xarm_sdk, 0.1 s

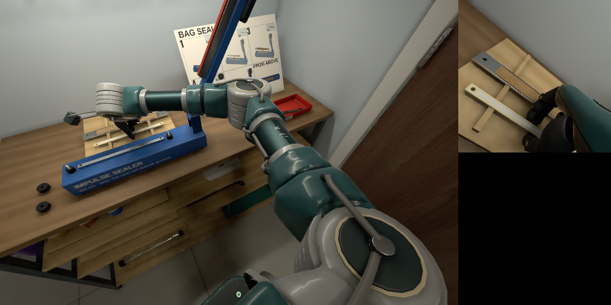R 697 -71 25, 5 -1 -100, 99 -16 5, 23, tips 14 28 124, 24 66 125, 6 66 125, -10 40 66, -21 39 59. Base. Camera 115 -50 477, 51 -40 -77, -62 -79 0
arm.set_servo_cartesian([696.9, -70.6, 25.3, 177.3, 0.2, 80.7])
arm.set_gripper_position(208)
arm.move_thumb(14.5, 27.7, 124.2)
arm.move_index(23.7, 66.0, 125.3)
arm.move_middle(5.9, 66.4, 124.8)
arm.move_ring(-9.9, 39.9, 65.8)
arm.move_little(-21.0, 39.1, 59.3)
base.move(0.0, 0.0, 0.0)

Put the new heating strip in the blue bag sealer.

arm.set_servo_cartesian([696.9, -70.5, 25.4, 177.3, 0.2, 80.7])
arm.set_gripper_position(125)
arm.move_thumb(15.5, 32.7, 124.2)
arm.move_index(23.7, 61.0, 125.3)
arm.move_middle(5.9, 62.4, 124.8)
arm.move_ring(-10.0, 39.8, 65.8)
arm.move_little(-21.5, 39.1, 58.7)
base.move(0.0, -0.1, 0.0)
